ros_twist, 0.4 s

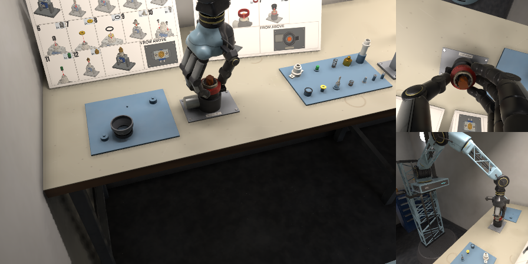R 799 145 88, 0 0 -100, -17 99 0, 52, tips 0 -36 175, 30 28 176, 0 39 178, -30 24 176. Base. Camera 86 403 693, 66 -20 -73, -30 -95 0

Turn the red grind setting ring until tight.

twist: {linear: {x: -0.003, y: -0.001, z: 0.000}, angular: {x: 0.00, y: -0.01, z: -1.84}}
gripper: {position: 0.037}
thumb: {thumb_x: 0.000, thumb_y: 0.000, thumb_z: 0.000}
index: {index_x: 0.000, index_y: 0.000, index_z: 0.000}
middle: {middle_x: 0.000, middle_y: -0.003, middle_z: 0.000}
ring: {ring_x: 0.000, ring_y: 0.000, ring_z: 0.000}
cmd_vel: {linear: {x: 0.000, y: 0.000}, angular: {z: 0.000}}
